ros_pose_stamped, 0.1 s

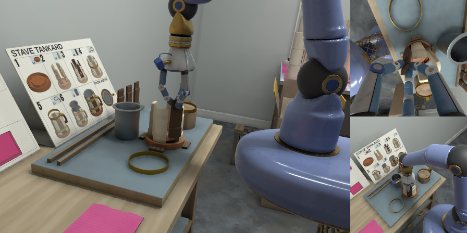R 416 28 966, -2 1 -100, 71 -71 -2, 4, tips 0 -18 145, 6 3 145, -5 3 145. Base. Camera 179 833 1220, 26 -91 -33, -95 -31 9
pose: {position: {x: 0.4157, y: 0.0278, z: 0.9659}, orientation: {x: -0.923, y: -0.384, z: 0.006, w: 0.007}}
gripper: {position: 0.0039}
thumb: {thumb_x: 0.0000, thumb_y: -0.0181, thumb_z: 0.1455}
index: {index_x: 0.0056, index_y: 0.0027, index_z: 0.1446}
middle: {middle_x: -0.0047, middle_y: 0.0028, middle_z: 0.1446}
base: {forward: 0.0000, left: 0.0000, turn_left: 0.000}

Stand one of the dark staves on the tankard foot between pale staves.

pose: {position: {x: 0.4158, y: 0.0279, z: 0.9567}, orientation: {x: -0.923, y: -0.384, z: 0.003, w: 0.007}}
gripper: {position: 0.0077}
thumb: {thumb_x: 0.0000, thumb_y: -0.0023, thumb_z: 0.1370}
index: {index_x: -0.0150, index_y: -0.0082, index_z: 0.1296}
middle: {middle_x: 0.0153, middle_y: -0.0091, middle_z: 0.1295}
base: {forward: -0.0001, left: 0.0000, turn_left: 0.000}
